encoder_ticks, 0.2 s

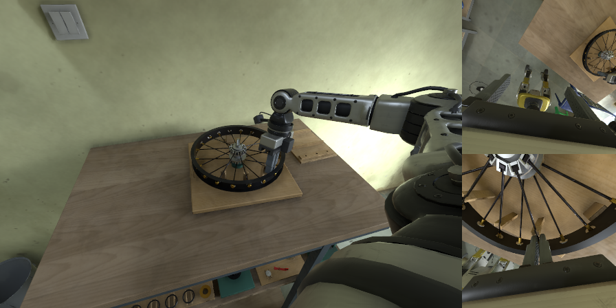R joints 53 78 -64 90 95 -83 -1, 382 -436 79, -8 20 -98, 16 -96 -21, 4. L joints 135 11 -91 63 -52 115 -120, 401 48 510, 0 0 -100, 0 -100 0, 110. Torso joints 482. Base. Head -39 39. Camera 106 -54 507, 60 -49 -63, -63 -77 0
2649,2938,1324,3070,3133,1109,2031,4,3583,2179,1012,2767,1459,3358,686,110,482,0,0,2048,1601,2492

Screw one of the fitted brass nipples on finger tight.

2620,2894,1347,2873,3334,1040,1810,0,3583,2178,1012,2767,1459,3358,686,110,482,0,0,2048,1602,2492
